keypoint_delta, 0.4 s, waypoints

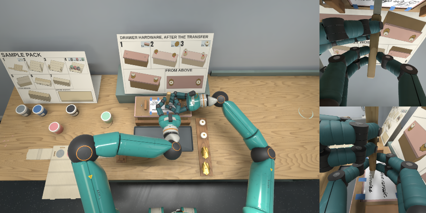R 37 780 373, -98 20 0, 0 0 100, 8, tips 0 -13 144, 12 12 144, -12 11 146. L 35 729 367, -4 20 98, -100 -2 -3, 10, tips 0 14 145, 12 -13 146, -12 -13 146. Base. Camera 956, 0 91 42, 100 0 0

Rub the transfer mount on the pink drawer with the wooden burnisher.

R516500501501500504501500489t500523488i500480491m500482491 L514499500509500501490500501t500474487i500521490m500521490 B500500500
